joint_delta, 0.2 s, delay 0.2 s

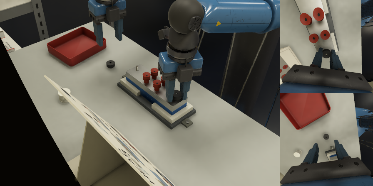R joints -4 2 107 0 -109 -74, 441 -193 108, 1 0 -100, -98 22 -1, 53. L joints -19 5 97 0 -102 79, 447 89 73, 0 0 -100, -87 50 0, 27. Torso joints 819. Base. Camera 920 455 608, -51 -54 -67, -73 68 1

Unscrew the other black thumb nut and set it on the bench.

R500500499500500500500 L500501499499500801495 B500500500
